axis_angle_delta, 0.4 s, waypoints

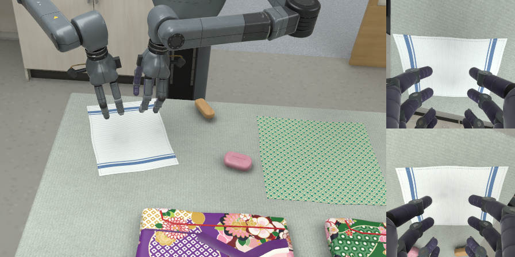R 580 -219 135, -5 17 -99, -96 -29 0, 65, tips 22 -42 175, 22 42 176, -22 42 176, -22 -42 176. L 548 -115 135, 5 -17 -98, 96 29 0, 65, tips 22 42 176, 22 -42 176, -22 -42 176, -22 42 176. Camera 1732 -28 1034, -76 4 -65, -1 100 8

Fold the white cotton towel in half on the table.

right position: -0.4 0.4 -11.3; rotation: -0.10 0.07 -0.99 0.8; gripper: 6.5; thumb: 0.0 0.0 0.0; index: 0.0 0.0 0.0; middle: 0.0 0.0 0.0; ring: 0.0 0.0 0.0
left position: -0.2 0.4 -11.3; rotation: 0.10 0.12 -0.99 1.3; gripper: 6.5; thumb: 0.0 0.0 0.0; index: 0.0 0.0 0.0; middle: 0.0 0.0 0.0; ring: 0.0 0.0 0.0
